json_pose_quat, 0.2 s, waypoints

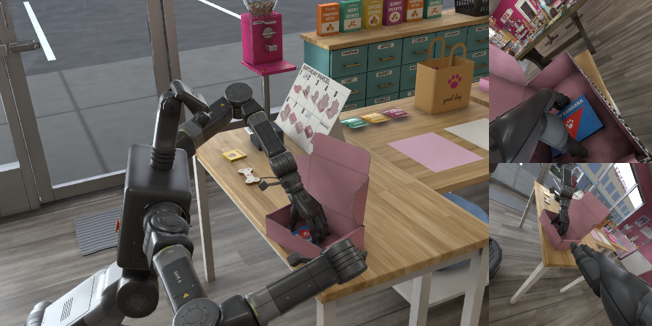R 467 -371 902, 6 17 -98, 34 92 18, 30, tips 55 104 74, 27 143 97, 5 153 102, -18 145 97, -40 123 85. L 482 29 780, 0 0 -100, -52 85 0, 94, tips 15 7 125, 21 -104 125, 4 -100 125, -12 -100 122, -28 -100 105. Base. Camera 152 -1347 1738, 10 89 -45, 99 -14 -5
{"right": {"position": [0.467, -0.371, 0.902], "rotation": [0.016, 0.176, 0.980, 0.087], "gripper": 0.030, "thumb": [0.055, 0.104, 0.074], "index": [0.027, 0.143, 0.097], "middle": [0.005, 0.153, 0.102], "ring": [-0.018, 0.145, 0.097], "little": [-0.040, 0.123, 0.085]}, "left": {"position": [0.482, 0.029, 0.780], "rotation": [0.000, 0.272, -0.962, 0.001], "gripper": 0.094, "thumb": [0.015, 0.007, 0.125], "index": [0.021, -0.104, 0.125], "middle": [0.004, -0.100, 0.125], "ring": [-0.012, -0.100, 0.122], "little": [-0.028, -0.100, 0.105]}, "base": [0.000, 0.000, 0.000]}

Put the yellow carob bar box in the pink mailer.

{"right": {"middle": [0.005, 0.154, 0.101]}, "left": {"gripper": 0.093, "index": [0.021, -0.102, 0.126]}}
